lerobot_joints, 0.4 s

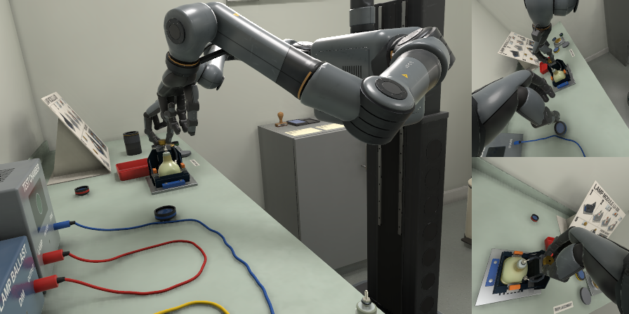R joints 92 77 -92 123 62 -81 105, 583 -222 120, 0 0 -100, 83 -56 0, 16, tips 17 30 123, 25 64 124, 6 62 124, -13 40 62. L joints 63 40 -30 97 88 -89 -20, 582 37 188, 0 0 -100, -17 99 0, 30, tips 17 -24 123, 26 -70 125, 6 -71 125, -13 -40 67. Torso joints 580. Base. Camera 795 788 322, -38 -89 -26, -90 42 -10
{"right_j1.pos": 91.9, "right_j2.pos": 77.2, "right_j3.pos": -91.7, "right_j4.pos": 123.4, "right_j5.pos": 61.8, "right_j6.pos": -81.3, "right_j7.pos": 104.8, "right_grip.pos": 17, "right_thumb_x.pos": 16.8, "right_thumb_y.pos": 30.5, "right_thumb_z.pos": 123.4, "right_index_x.pos": 25.0, "right_index_y.pos": 63.8, "right_index_z.pos": 124.4, "right_middle_x.pos": 5.6, "right_middle_y.pos": 62.2, "right_middle_z.pos": 124.4, "right_ring_x.pos": -13.2, "right_ring_y.pos": 40.3, "right_ring_z.pos": 61.8, "left_j1.pos": 62.9, "left_j2.pos": 39.5, "left_j3.pos": -30.0, "left_j4.pos": 96.9, "left_j5.pos": 88.3, "left_j6.pos": -88.9, "left_j7.pos": -19.7, "left_grip.pos": 32, "left_thumb_x.pos": 16.5, "left_thumb_y.pos": -23.6, "left_thumb_z.pos": 123.4, "left_index_x.pos": 25.6, "left_index_y.pos": -70.4, "left_index_z.pos": 124.9, "left_middle_x.pos": 5.6, "left_middle_y.pos": -70.6, "left_middle_z.pos": 124.6, "left_ring_x.pos": -13.1, "left_ring_y.pos": -40.1, "left_ring_z.pos": 66.5, "t1.pos": 579.8, "forward.pos": 0.0, "left.pos": 0.0, "turn_left.pos": 0.0}

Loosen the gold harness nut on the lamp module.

{"right_j1.pos": 87.2, "right_j2.pos": 89.7, "right_j3.pos": -88.6, "right_j4.pos": 124.3, "right_j5.pos": 71.8, "right_j6.pos": -47.8, "right_j7.pos": 48.7, "right_grip.pos": 1, "right_thumb_x.pos": 18.8, "right_thumb_y.pos": 52.5, "right_thumb_z.pos": 115.4, "right_index_x.pos": 24.0, "right_index_y.pos": 52.9, "right_index_z.pos": 120.5, "right_middle_x.pos": 5.6, "right_middle_y.pos": 51.5, "right_middle_z.pos": 119.5, "right_ring_x.pos": -13.2, "right_ring_y.pos": 41.3, "right_ring_z.pos": 57.0, "left_j1.pos": 62.9, "left_j2.pos": 39.6, "left_j3.pos": -30.0, "left_j4.pos": 96.9, "left_j5.pos": 88.2, "left_j6.pos": -88.9, "left_j7.pos": -19.7, "left_grip.pos": 32, "left_thumb_x.pos": 16.6, "left_thumb_y.pos": -23.2, "left_thumb_z.pos": 123.4, "left_index_x.pos": 25.3, "left_index_y.pos": -70.6, "left_index_z.pos": 124.9, "left_middle_x.pos": 5.6, "left_middle_y.pos": -70.8, "left_middle_z.pos": 124.7, "left_ring_x.pos": -13.1, "left_ring_y.pos": -40.1, "left_ring_z.pos": 66.6, "t1.pos": 579.9, "forward.pos": 0.0, "left.pos": 0.0, "turn_left.pos": 0.0}
